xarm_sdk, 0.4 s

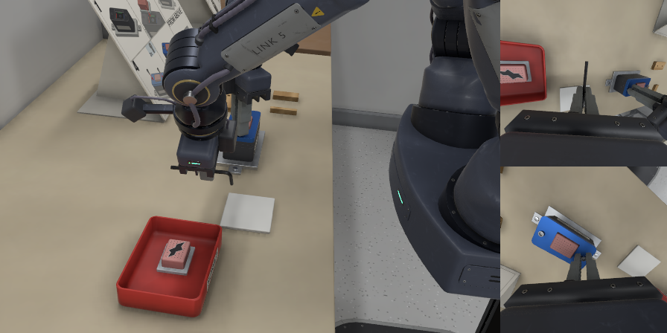R 463 -45 74, 0 0 -100, -61 80 0, 9. L 490 131 89, 0 -42 -91, -1 -91 42, 4. Base. Camera 376 771 521, 6 -84 -54, -99 -12 6
right.set_servo_cartesian([462.6, -44.8, 73.7, -179.9, -0.3, -142.7])
right.set_gripper_position(67)
left.set_servo_cartesian([490.1, 130.6, 89.1, 155.0, -0.2, -0.3])
left.set_gripper_position(30)
base.move(0.0, 0.0, 0.0)

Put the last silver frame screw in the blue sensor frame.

right.set_servo_cartesian([463.5, -44.3, 74.1, -179.9, -0.3, -142.2])
right.set_gripper_position(114)
left.set_servo_cartesian([490.3, 130.5, 89.0, 155.0, -0.2, -0.3])
left.set_gripper_position(0)
base.move(0.1, -0.1, 0.0)
